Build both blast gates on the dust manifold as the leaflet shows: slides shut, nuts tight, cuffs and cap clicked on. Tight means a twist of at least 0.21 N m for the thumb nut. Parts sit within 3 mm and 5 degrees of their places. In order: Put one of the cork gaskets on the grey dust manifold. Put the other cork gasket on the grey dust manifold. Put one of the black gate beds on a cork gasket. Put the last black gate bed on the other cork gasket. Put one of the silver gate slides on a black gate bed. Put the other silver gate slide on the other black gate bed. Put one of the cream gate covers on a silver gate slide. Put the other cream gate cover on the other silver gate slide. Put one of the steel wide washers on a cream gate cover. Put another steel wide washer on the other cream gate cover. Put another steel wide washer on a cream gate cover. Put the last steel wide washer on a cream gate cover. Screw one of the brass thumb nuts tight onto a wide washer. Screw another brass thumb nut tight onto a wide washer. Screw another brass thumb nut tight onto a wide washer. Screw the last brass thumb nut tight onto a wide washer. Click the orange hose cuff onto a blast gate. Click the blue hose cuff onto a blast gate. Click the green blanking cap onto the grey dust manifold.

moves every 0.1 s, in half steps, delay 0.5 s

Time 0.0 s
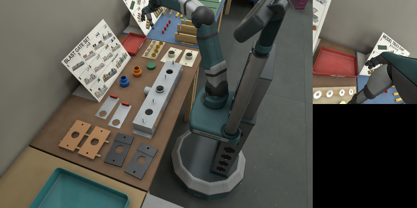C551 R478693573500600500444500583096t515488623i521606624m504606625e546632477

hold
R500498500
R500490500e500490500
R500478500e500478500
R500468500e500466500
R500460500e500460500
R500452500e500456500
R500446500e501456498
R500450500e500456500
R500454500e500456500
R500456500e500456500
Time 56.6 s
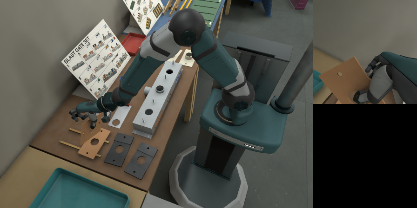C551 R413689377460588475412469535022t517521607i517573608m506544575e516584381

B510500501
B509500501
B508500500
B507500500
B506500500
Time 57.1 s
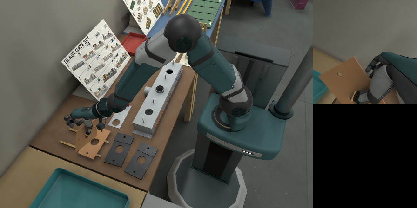C551 R410689370460588475411469535022t517521607i517573608m506544575e513584375

B505500500
hold
B502500500
hold
Rt500501499
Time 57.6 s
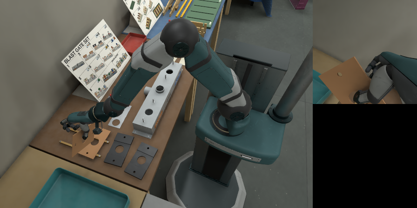C551 R408689366460588475411469535022t517521607i517573608m506544575e511584371

hold
hold
hold
hold
hold
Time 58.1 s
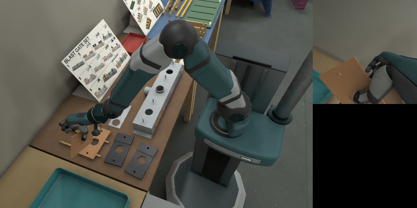C551 R407689364460588475411469535022t517521607i517573608m506544575e510584370

hold
hold
hold
Rt500500501
hold
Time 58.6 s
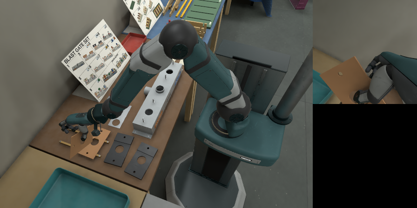C551 R407689364460588475411469535021t517522606i517573608m506544575e510584370

R499502504
R494508513503502500500
R489518525504502498500
R484526538507502498500
R479532550510504498500t500500499
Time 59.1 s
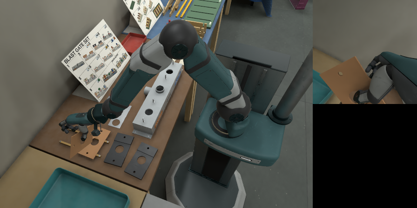C551 R407689364460588475411469535021t517522606i517573608m506544575e510584370

R476540560510504498500
R472544565510504498500
R472548568511504496500
R472546571511504496500
R474544569511504496500
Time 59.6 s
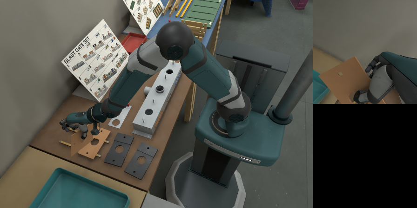C551 R405693371460589479411469535021t517522607i517573608m506544575e506588373

R475542565509504495500
R478538557508504496500
R483530546507502498500
R487520534506502499500
R492512522504500498500
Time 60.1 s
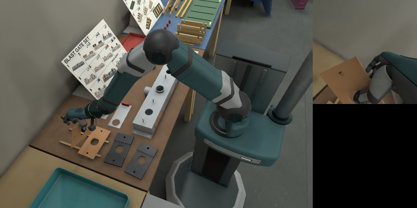C551 R398705388463592489412469535021t517522606i517573608m506544575e496598380

hold
R501500506
hold
hold
R500500500
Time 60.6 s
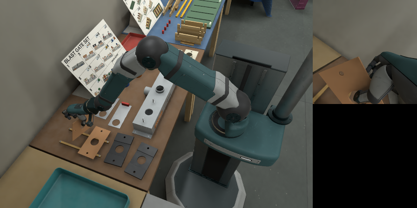C551 R393714400466594495411469535021t517522606i517573608m506544575e491605385

hold
R500504500
R500514500
R498522499
R495522496499500502500
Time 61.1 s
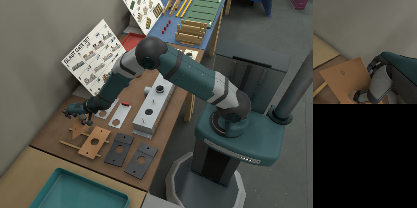C551 R393714401466594496411470535021t517522606i517573608m506544575e491605385

R492518491
R492514488497500500500
R490512487497500500500
R490514484
R490514484499498502500
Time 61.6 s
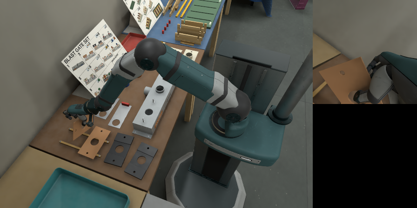C551 R392717401466594496411470535021t517522606i517573608m506544575e490608385

R489514485499500502500
R489514488497500500500
R489514488497500500500
R486512488
R484512492497500497500
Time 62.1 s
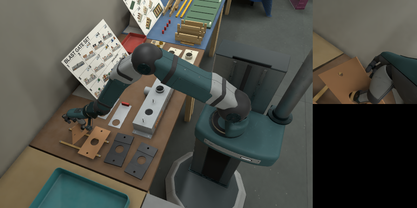C551 R390721398466594494411470535021t517522606i517573608m506544575e488611384

R478512498497500495500
R473510504498500493500
R472510508499500492500
R473512511499500492500
R473514511499500492500
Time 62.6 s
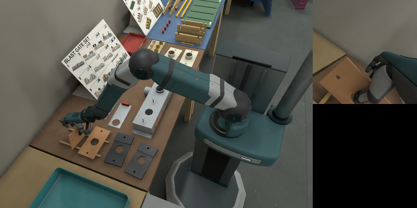C551 R387725394465593491411470535021t517522606i517573608m506544575e485616383

R475516511499500489500
R478518510499500489500
R480520509499500489500
R481524507498500490500
R481526507498502490500
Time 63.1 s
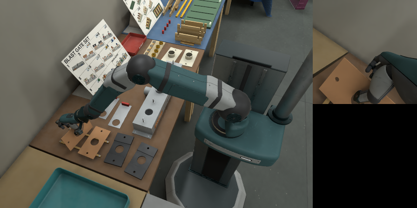C551 R380728396471595490410477536021t517522606i517573608m506544575e482621384

R484526507497500487500
R486526507497500487500
R488526505499500489500
R489524504499500489500
R492518504498500490500
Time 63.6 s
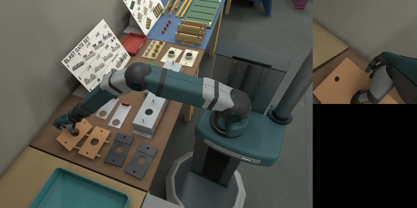C551 R375733398481598489408486536021t517522606i517573608m506544575e479630385

R496510502
hold
hold
R503500503t499497500i499502499
R503500505t499494501i499505499
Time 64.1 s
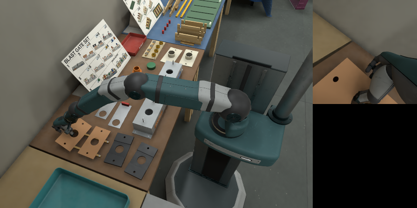C551 R371741399493599487407499536021t517522606i517573608m506544575e477644385

R505498507500502500500t499491505i499508504
R505496507t499495503i499506503
R506494505t499493509i499508510
R507494504
R507494504t500496506i500504506
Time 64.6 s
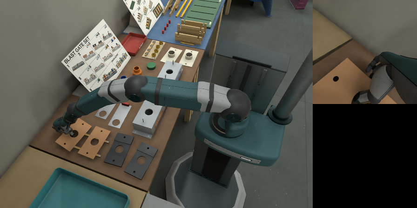C551 R371742400494599487407500537025t516519606i516575607m506544575e477645386

R507494501i500501502
R506488499
R504480498t500500499i500498498
R506472499t500500498
R504464501t500503495i501495493
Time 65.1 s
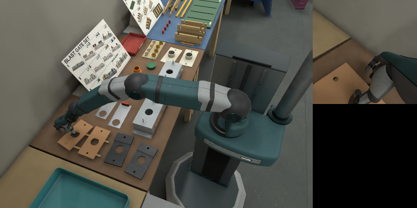C551 R373741401494599487407500538041t515509617i515586619m506544575e477642386

R507466501t500505492i500496492
R508468499t501509491i501491492
R507478498t500501500i500499500m500500499
R505488497t500502501i500497500m500500497
Rt500503498i500498498m499500500
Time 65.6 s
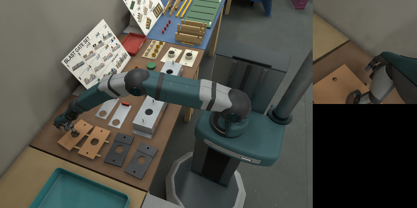C551 R374735401494599487407500538038t515510615i515583616m506544575e478636386

Rt501502496i501498497m500500501
Ri500499498
Rt501503499i501497500
Rt500502499i500497499
Rt500503500i500498500
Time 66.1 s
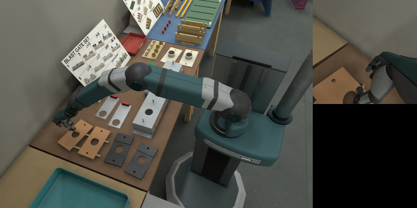C551 R376730401494599487407500538028t516517610i516576609m506544573e480630386

R502500501499502502500t500501500i500498500m500500499
R503500503496506505500t500499500i500499500m500499500
R506500505492512506500t500502499i500497499m500500499
R509504508487520510500t500499500i500499500m500500501
R512510510484524513500t500503500i500498500m500500499
R511518509487520510500t500500501i500502500m500500501
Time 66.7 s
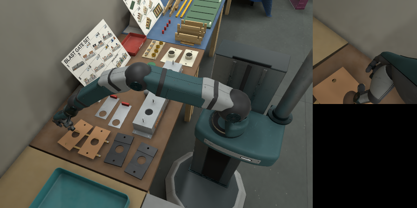C551 R376730401494599487407500538023t516520606i517572607m506544574e480630386

R508522506492512506500i500502500
R503516503496506505500
R502506501
hold
hold
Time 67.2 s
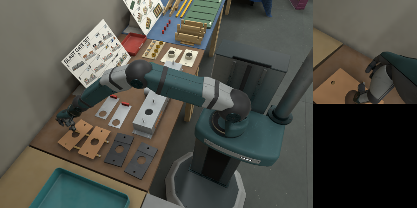C551 R378731402484596479414497551020t516522606i517570607m506543574e481628387

R500516500
R502532501
R503540500
R500534500
R500522500
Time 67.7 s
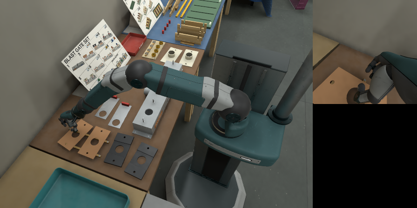C551 R378734403480595477416496555021t516521607i517572607m506544575e480629387

hold
hold
Rt501505499i500496500
hold
Ri501496501
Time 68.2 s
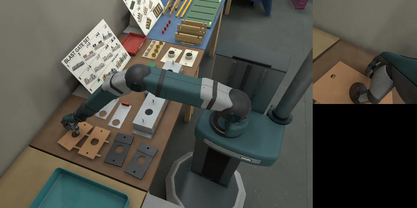C551 R378742403480595477416496555021t516521607i517572607m506544575e479635388

Rt500502500i500496500
Ri500495500
Rt500502500i500495500
Rt500503500i500495500
Rt501503500i501495500
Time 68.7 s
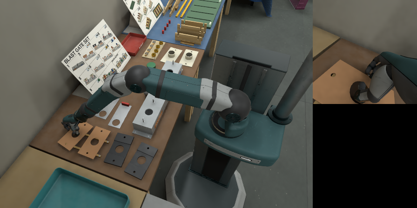C551 R378742403480595477416496555015t517526606i517568607m506544575e479635388

Rt500499500i500499500
Rt500502499i500497498m500500498
Rm500500497
Rt500504498i501496498m500500497
Rt500504498i501495498m500500497
R500498500t500504498i501494497m500500497
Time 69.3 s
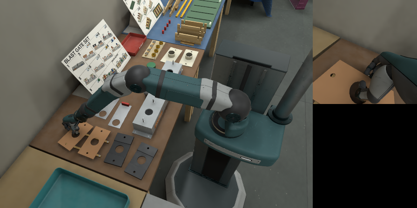C551 R378742403480595477416496555011t517527607i518563608m506544575e479635388

R500480500t500503498i501495498m500500497
R503460497t500501499i501496499m500500497
R517446483500498500500
R534446466498496499500
R555442444500492500500i500496498
R570438428500490500500t499502499
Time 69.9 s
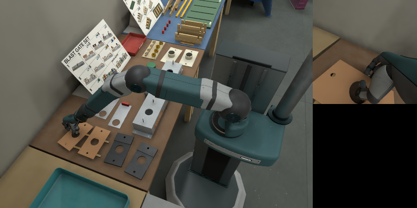C551 R378742403480595477416496555010t518529607i518563608m506544569e479634388

R577438421500488497500t500503498i501495497m500501499
R574442421500488497500m500501498
R559454435498490499500t500504498i501494498m500501497
R543468452498494499500i501494497
R522484474498496499500m500500498
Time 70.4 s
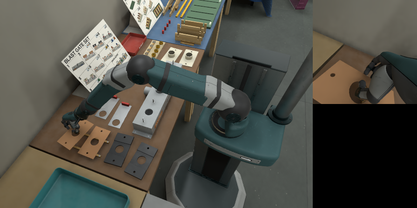C551 R387728394481595476414495552010t518529607i518563608m507544567e485614383

R507496488
R499500494t499502498i500496498
Rt499501498m500500502
Rm500499503
Rm500499503
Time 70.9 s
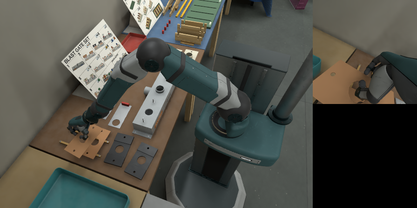C551 R402716379483595475411496545010t518529607i518563608m507545564e494600377

Rm500500502 B499500500
B494500500
B487500499
B480500499
B473500499
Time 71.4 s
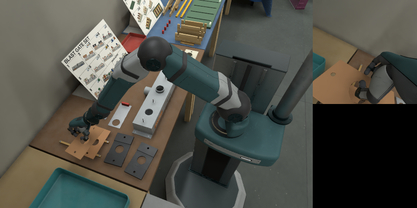C551 R403716378483595475411496545010t518528606i518563608m507544566e494600376

B466500499
B460500498
B454500498
B449500497
B444500497
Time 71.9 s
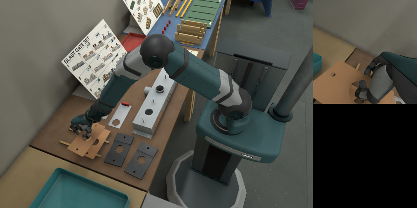C551 R405716384483595475411496545010t518528606i518563608m506544567e498600383

B440500497
B435500497
B433500497
B430500497
B427500496
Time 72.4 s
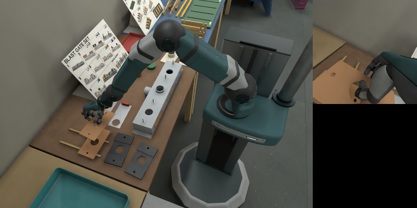C551 R416716405483595475411496545010t518528606i518563608m506544567e510600406

B426500496
B424501496
B425500497
B426500498
B427500498
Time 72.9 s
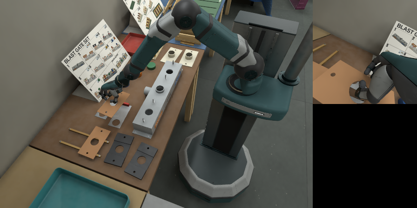C551 R433716438483595475411496546010t518528606i518563608m506544567e527600438

B429501496
B432500497
B434500498
B438500498
B442500496
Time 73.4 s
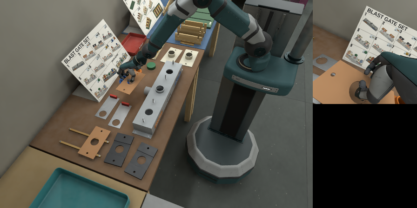C551 R452716474482595475412496547010t518528606i518563608m506544567e546600474

B448500497
B453500498
B459500498
B465500498
B471500498
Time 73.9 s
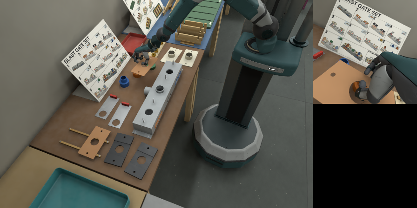C551 R469716507482595475412496548010t518528606i518563608m506544567e562600504

B477500499
B485500500
B492500500
hold
hold
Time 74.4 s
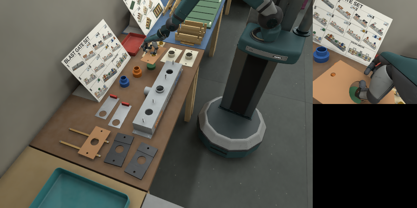C551 R481716527482595475413496549010t518528606i518563608m506544567e573600522

hold
hold
R507498485500498500500
R518498466499496502500
R530498445497494503500
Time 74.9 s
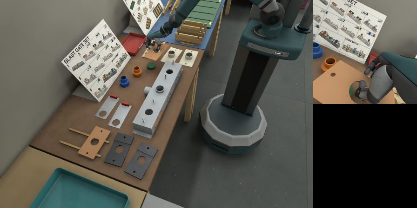C551 R483716532482595475413496549010t518528606i518563608m506544567e575600526

R540496427497492503500
R549494410496488502500
R554496401495486503500
R551500405495486503500t499502499
R542504418496488502500i501495498
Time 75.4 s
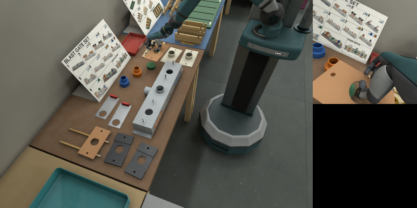C551 R486715528482595474412496547010t518528606i518563608m506544567e576598523

R529510441496492499500t499503499m500500499
R516514462497496500500m500500498
R507510480t499501499i501496499m500500499
R505504491500498500500m500500501
R503500497
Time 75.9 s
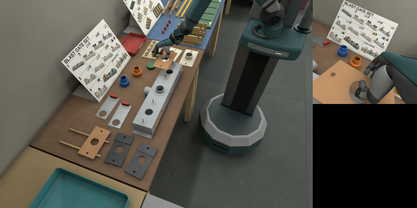C551 R498715505482593469408494538010t517529607i518563608m506544567e581593514

Ri500496498
R498502499498500499500
R500506500495504496500
R500508500494506495500
R500510500495506496500
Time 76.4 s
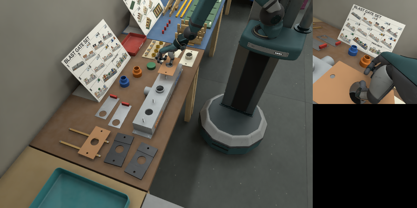C551 R501717498483593467406495535010t517528607i518563609m507544566e580593512

R500514500497504497500
R500516500
R499520502
R500526500
R500532500
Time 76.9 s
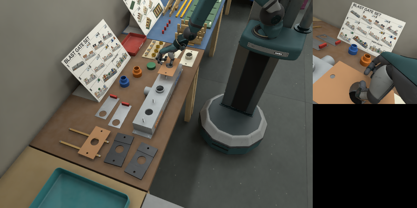C551 R501718498484592465407498537010t517528607i518563608m506544567e579594512

R500532500
R502526501
R502516501
hold
Rt500503498m500500501
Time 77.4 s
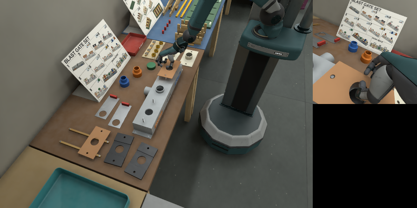C551 R501724498484592464408499539010t517528607i518563608m506544567e576598511

Rt500502498
Rt500502499i500497499
Rt500501500i500499500m500500499
Rt500499500i500501500
Rt500496501i500503500
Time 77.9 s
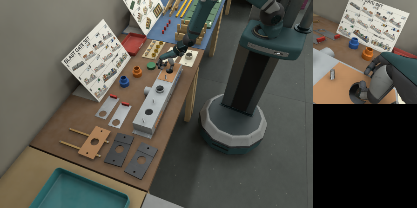C551 R502728498484592465408499539010t517528607i518563608m506544567e573601511

Rt499494500i499505500
Rt500494499i499509500m500499503
Rt500498499i499509500m500499505
Ri499507500m500500506
Rt500501500
Ri500499500
R500498500i500497500m500500501
hold
R499496502
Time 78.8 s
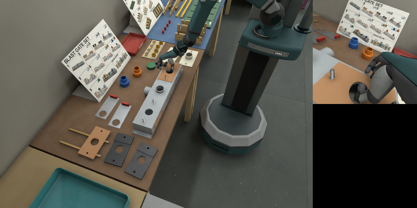C551 R502728498484592465408499539021t517522607i517572608m507543571e573601511

R493486505500502500500i500499500
R486476514500504500500
R469476531500508500500
R451482550500510500500t500499500i500501500
R434492567500514500500
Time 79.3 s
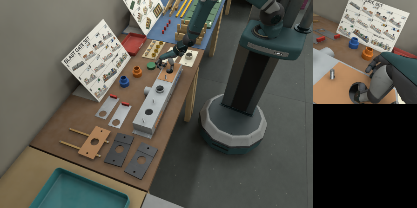C551 R501728498484592465408499539020t517523607i517571608m506544574e574601512

R427496578500514500500
R430498577500514500500
R438498568500512500500
R452500554500508500500
R465500539502506501500
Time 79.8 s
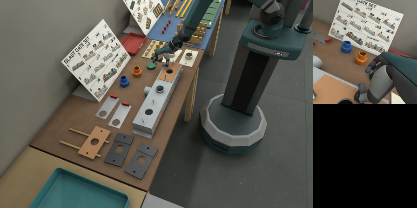C551 R491723508482592465411499545020t516522607i517571608m506544574e573601516

R482500524
hold
hold
hold
hold
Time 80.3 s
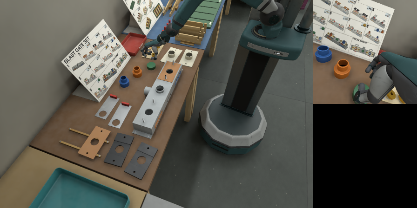C551 R477723523479592467416500554020t516522607i517572608m506544574e569608523

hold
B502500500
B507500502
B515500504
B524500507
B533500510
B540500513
